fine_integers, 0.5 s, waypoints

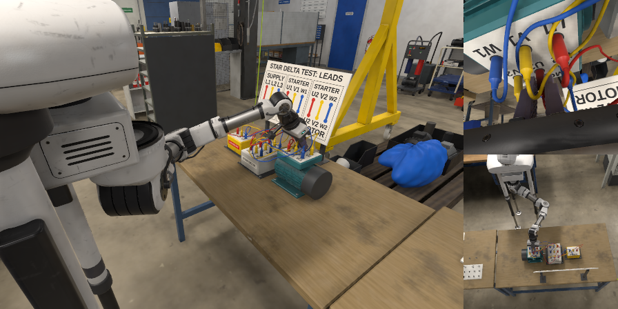R 896 152 178, 56 -8 -83, 14 99 0, 11. Base. Camera 176 -424 610, 49 73 -47, 83 -56 -1
89645,15239,17818,1789,25381,-518,1132,0,0,0

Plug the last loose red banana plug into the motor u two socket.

89807,15227,17341,1797,25529,-535,36,8,24,1
